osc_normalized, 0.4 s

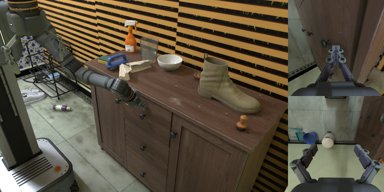R 606 17 556, 0 0 -100, 0 100 0, 106. L 523 497 148, 0 64 -77, 1 77 64, 0. Camera 1207 -181 813, -60 60 -53, 71 71 0

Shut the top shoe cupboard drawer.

[0.000, -0.008, 0.001, 0.000, 0.000, 0.000, -1.00, 0.005, 0.057, 0.003, 0.000, 0.000, 0.000, 1.00]
